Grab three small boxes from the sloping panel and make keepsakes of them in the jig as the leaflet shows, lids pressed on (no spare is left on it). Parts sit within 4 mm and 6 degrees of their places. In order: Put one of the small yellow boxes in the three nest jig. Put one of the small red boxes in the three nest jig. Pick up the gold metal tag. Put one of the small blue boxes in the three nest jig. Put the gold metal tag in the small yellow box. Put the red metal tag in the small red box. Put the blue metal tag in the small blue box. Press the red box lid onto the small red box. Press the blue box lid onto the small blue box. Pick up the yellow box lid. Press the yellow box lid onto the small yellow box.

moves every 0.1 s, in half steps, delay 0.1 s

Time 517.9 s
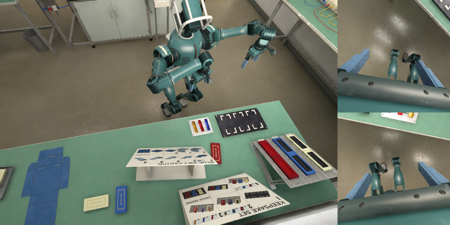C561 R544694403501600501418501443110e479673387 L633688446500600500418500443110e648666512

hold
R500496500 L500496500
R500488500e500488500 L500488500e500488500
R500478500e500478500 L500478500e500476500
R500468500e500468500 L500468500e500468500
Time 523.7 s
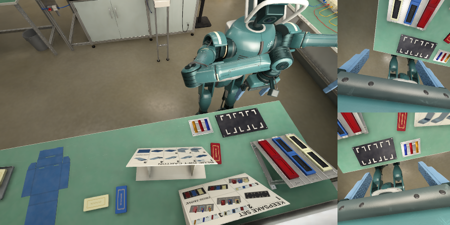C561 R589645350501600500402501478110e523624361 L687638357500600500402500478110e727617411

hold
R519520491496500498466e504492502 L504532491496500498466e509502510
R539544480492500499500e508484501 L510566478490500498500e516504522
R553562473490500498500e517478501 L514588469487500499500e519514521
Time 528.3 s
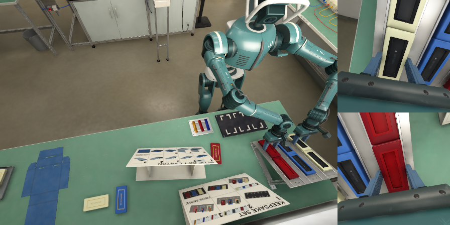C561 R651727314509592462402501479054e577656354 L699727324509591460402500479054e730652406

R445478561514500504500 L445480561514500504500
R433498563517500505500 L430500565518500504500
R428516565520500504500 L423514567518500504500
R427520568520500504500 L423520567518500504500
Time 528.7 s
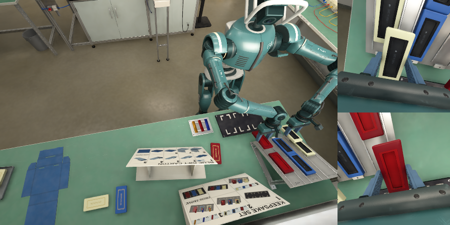C561 R639723327507595470402501479054e565651350 L686725337507595470402500479054e731649407

R426520570520500504500 L427520567520500504500e482506477
R426518570518500504500 L428518569520500504500e482504477
R426518570519500506500 L428516571517500505500e478508475
R426520570519500506500e442502508 L428516571517500505500
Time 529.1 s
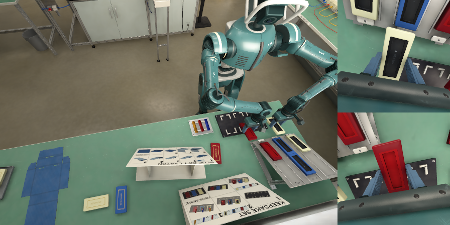C561 R622727342505599484402501479054e550652350 L670729353504598483402501479054e727651403

R427522568520500504500 L429516567518500504500
R431528564518500504500 L433528563518500504500
R440538557515500505500 L440542552515500505500
R463544534510500502500 L462548532510500502500
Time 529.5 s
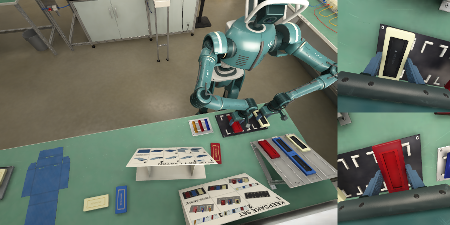C561 R607732357502600497402501479054e536654353 L655734367501600496402501479054e721654396

R485546515 L486546511
R496530505 L497528503
hold
hold
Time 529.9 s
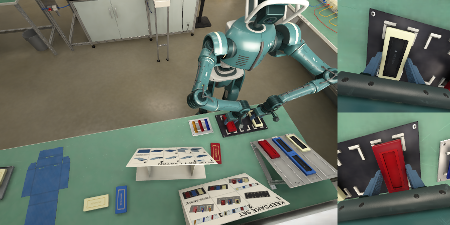C561 R603740360501600500402501479054e533658354 L651742370501600499402501479054e717660394

hold
R499508497 L499502497
R499516497502500501500 L500504496501502503500
R498518499 L499508497
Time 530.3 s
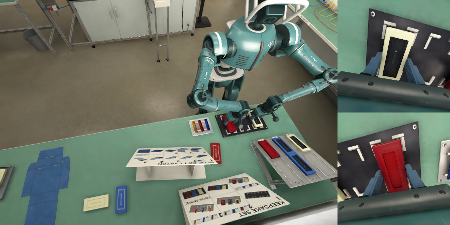C561 R603741360501600500402501479054e533659354 L651742370501600499402500479054e717661394

R498514499 L501510498500500500500
L500508500
hold
R500502500
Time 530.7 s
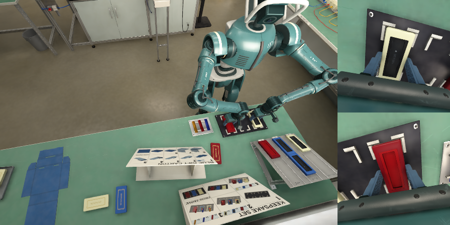C561 R603743360501600501402501479054e534660354 L651744369500600499402500479054e717661394

hold
R500502500500500500514 L500500500500500500514
R500502500500500500512 L500500500500500500512
hold
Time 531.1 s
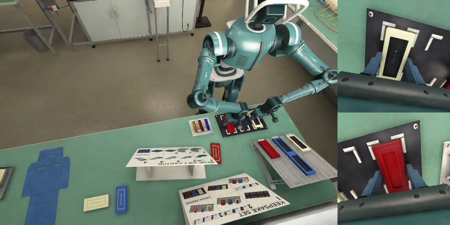C561 R603744360501600501402501479062e534660354 L651744369500600500402500479054e717662394

hold
hold
hold
hold
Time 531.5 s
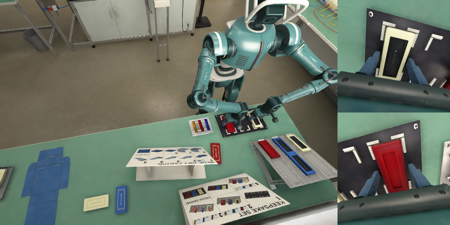C561 R603744360501600501402501479066e534660354 L651744369500600500402500479066e717662394

hold
R500494500 L501496498
R496470500 L502470496
R486448498500500500470 L505444489498500499510
R454452495 L518440458490500498500
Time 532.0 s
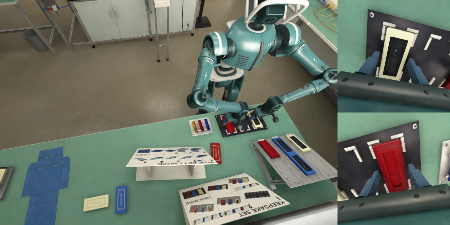C561 R603741360501600501402501479066e533659354 L651741369500600500402500479066e717660394

R423470492 L534450427482500496500e512460503
R404486491500498500500e410474541 L542464409478500495500
R397494490 L544472404476500494500
R400498489 L546476400476500494500
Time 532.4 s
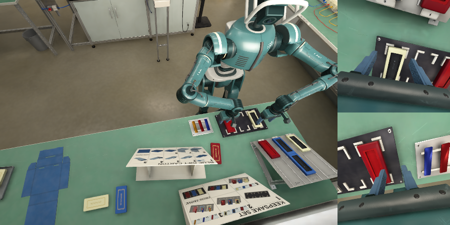C561 R588733358501600501402501479036e517653360 L658730355503599488402500479076e720652395

R401502487 L548478401476500494500
R401500487499500502500 L545478402476500496500
R400500489 L543480407477500497500
R402500490 L535484424480500496500e492494492
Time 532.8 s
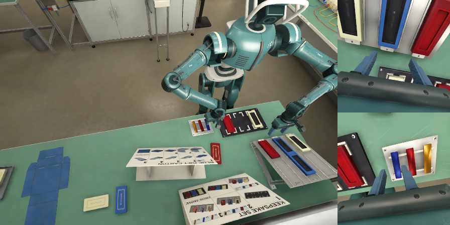C561 R565733356501600500402501478036e499650375 L668725333506595471402500479076e720651395

R406506492 L527488444485500495500
R430520496500498500500 L515492470
R461532498
R484524497
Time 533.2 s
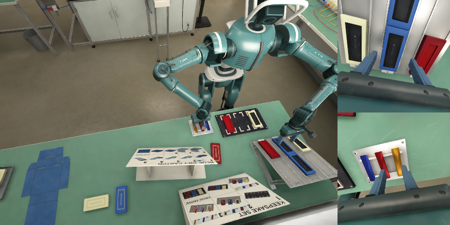C561 R546735354501600500403501477036e488649390 L674722320509592461402500479076e719650394

hold
R500500500
L500500500
R500502500 L501502498
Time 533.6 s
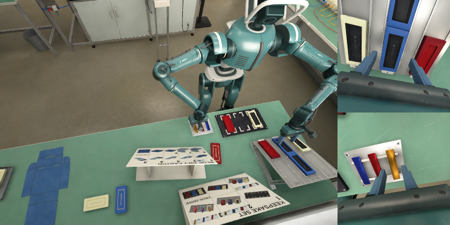C561 R544738354501600500403501477036e488650391 L674722320509592461402500479076e719650394

R501516498 L504516495
R501530498e510500482 L508530492500498500500
R503530499 L508532492
R503524499499502502473 L506524492
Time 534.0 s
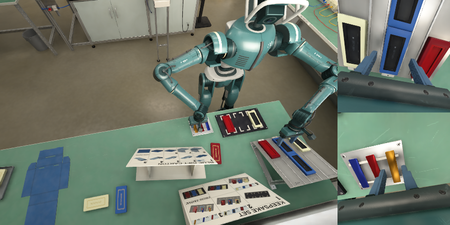C561 R544742354501600500403501477036e489650389 L675726319509592461402500478076e718652394

L505520493
L504518495
R500500500 L502512496
hold
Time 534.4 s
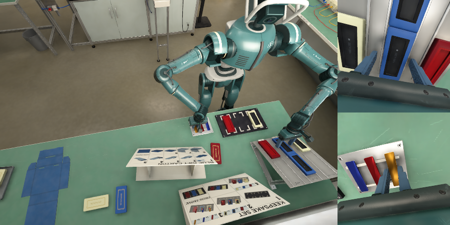C561 R544745354500600500402500478018e490651387 L676731318509592461402500478076e717654393

hold
L500500500500500500467
hold
hold
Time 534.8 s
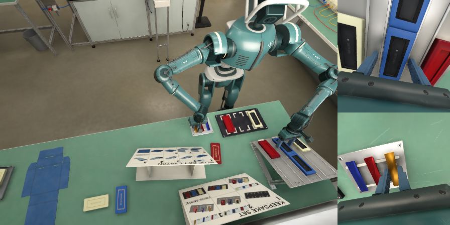C561 R544745354500600500402500478018e490651387 L676731318509592461402500478066e717655393

hold
hold
hold
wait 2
L496476514
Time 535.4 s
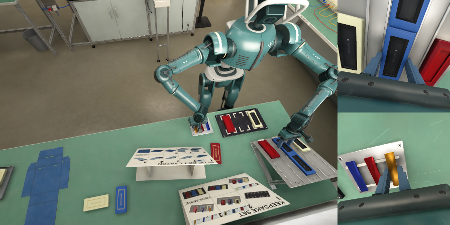C561 R544745354500600500402500478018e490651387 L676731318509592461402500478054e717655393

L487454529
L465462550508500501500
L444478563514500504500e499482497
L434498567516500503500e486490487
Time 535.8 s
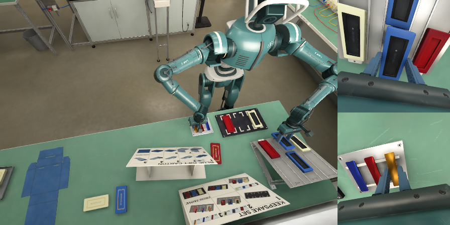C561 R544745354500600500402500478018e490651387 L671724326508593464402500478054e719651394

L429514567518500504500e478502481
L426520566518500504500e474510480
L425520568518502504500e470514478
L424518565517502505500e465514476
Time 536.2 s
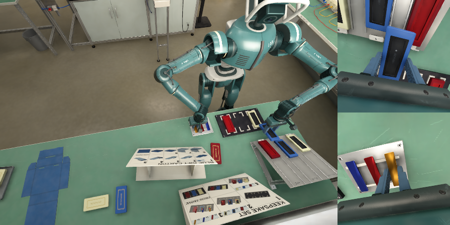C561 R544745354500600500402500478018e490650387 L655726341506597476402500479054e715651391

L424520563520500504500
L427518562520500504500
L428520560517500505500
L431528559515500505500
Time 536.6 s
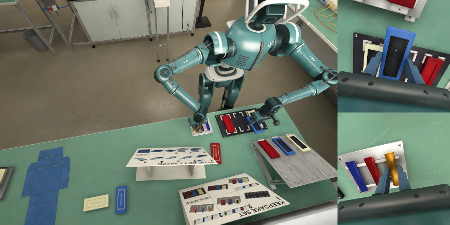C561 R544745354500600500402500478018e490651387 L638730355502599490402500479054e706655386

L438534552514500504500
L463542534510500502500
L487544516e484522497
L498528505
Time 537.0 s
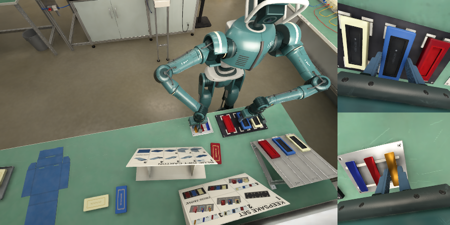C561 R544745354500600500402500478018e490651387 L628739364501600499402500479054e698663383

L500508500
hold
hold
L500506500502500501500
L499510502
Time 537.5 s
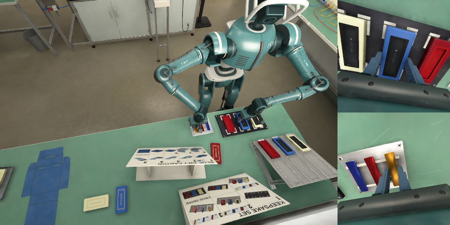C561 R544745354500600500402500478018e490651387 L627741365500600499402500479054e697664383

L499514502
L500514500
hold
hold
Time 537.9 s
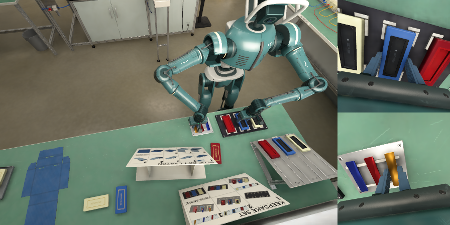C561 R544745354500600500402500478018e490651387 L627744365500600500402500479054e697666383

L502502501500500500514
L502502501500500500512
hold
hold
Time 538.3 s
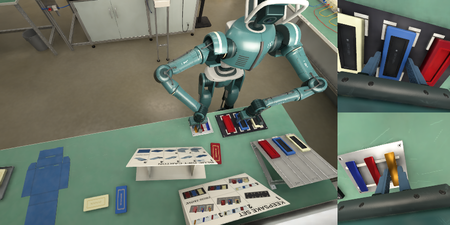C561 R544745354500600500402500478018e490651387 L627744365500600500402500479064e697666383

R500494500 L500494500
R506470501 L502470501
R518446504 L507444503500500500516
R549454508 L534438508
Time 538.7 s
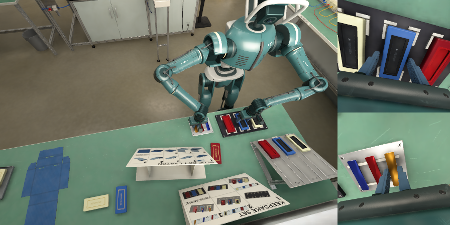C561 R545742354500600500402500478018e489650388 L628741365500600500402500479066e697664383

R580472511 L562444514e560456522
R598488516 L582456518
R601496518501500498500e563504425 L589462521
R600500520 L592466525
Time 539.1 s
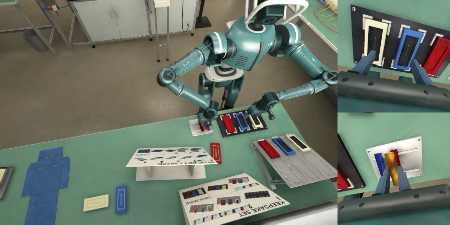C561 R560735356500600500402500478018e496650379 L640729368500600500402500479082e710656388

R603500519 L593466523
R606502518 L592468520501498498500
R606500518 L590466519
R604498517 L592466520
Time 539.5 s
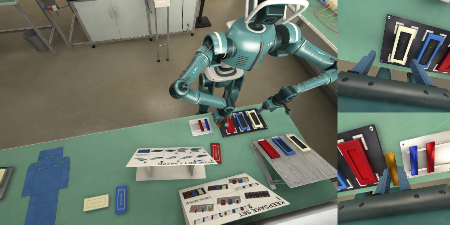C561 R583735360500600500402500478018e513653363 L660721373500600500402500479082e727650403

R602498516 L593468521e554474587
R601498514 L593470521
R602498512 L590470519
R601498514 L573474517
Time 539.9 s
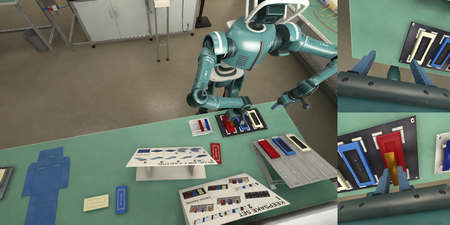C561 R606734364500600500402500478018e536657353 L681714377500600500402500478082e739645422

R602498516 L553480512
R601500518 L530490506
R601500518
R599500517 L500500500
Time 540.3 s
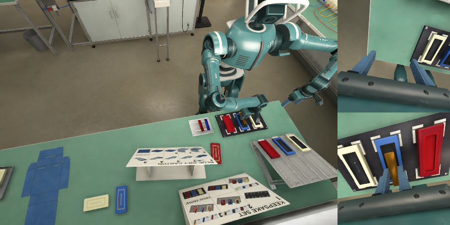C561 R629734367500600500402500478018e558660351 L693710380500600500402500479082e743644435

R595502517 L498500499498500499500
R569518513499502497500
R540534504 L500500500500500500500
R515526500
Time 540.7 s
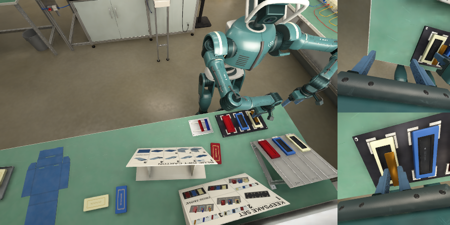C561 R649736371501600500402501479018e577663355 L693710380501600499402500479082e743644435

hold
R501500498
hold
hold
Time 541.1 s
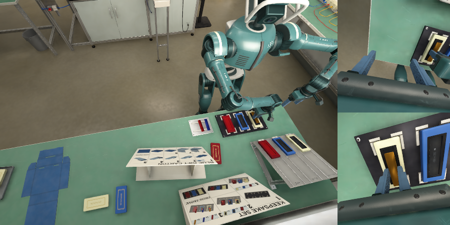C561 R651739371501600500402501479018e579665356 L693710380501600499402500479082e743644435

R500504496
R502506490499500502500
R503510493
R501510498
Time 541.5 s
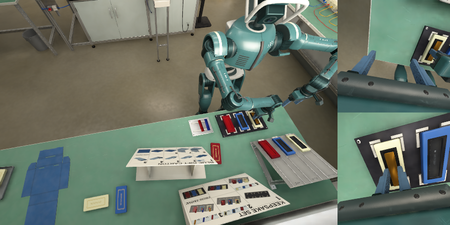C561 R651740370501600500402501479018e580665356 L693710380501600499402500479082e743644435

hold
hold
hold
R500500500502500501514
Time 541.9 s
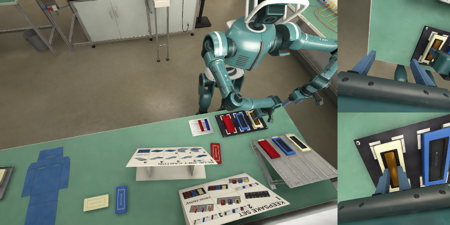C561 R651741370501600500402501479018e580666357 L693710380501600499402500479082e743644435

R500500500502500501512
R500500500500500500500
hold
R500496500
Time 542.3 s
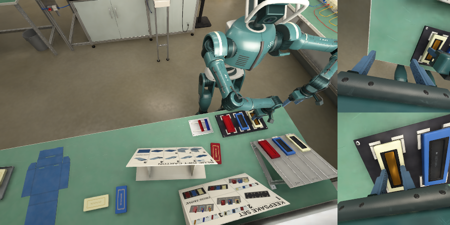C561 R651741370500600500402501479030e580666357 L693710380501600499402500479082e743644435

R496472498
R486448496500500500505
R453452493
R421470487
